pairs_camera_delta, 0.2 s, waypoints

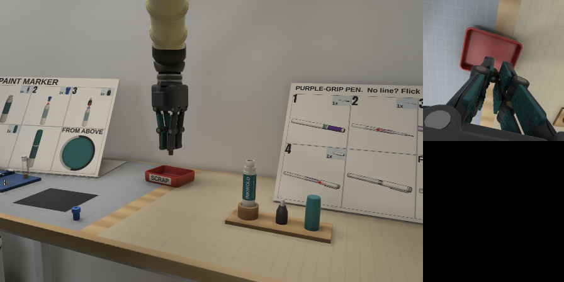R -106 3 869, 0 99 16, 87 9 -49, 12. Camera 269, 2 -98 -18

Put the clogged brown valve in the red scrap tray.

position x=-4 y=+35 z=+13 rotation rx=+0.8 ry=+0.4 rz=+0.6 grip=-12
